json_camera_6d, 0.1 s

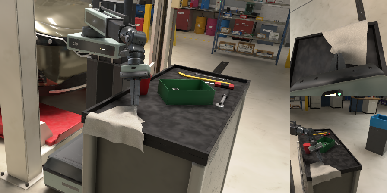R -39 22 1075, -2 98 -18, -96 4 28, 2. Camera 1414, 9 -93 -36
{"arm": {"position": [-0.039, 0.022, 1.075], "rotation": [-0.285, -0.174, -0.942, -0.958, 0.036, 0.283], "gripper": 0.002}}

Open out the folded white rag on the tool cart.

{"arm": {"position": [-0.036, 0.021, 1.079], "rotation": [-0.270, -0.173, -0.947, -0.963, 0.042, 0.267], "gripper": 0.000}}
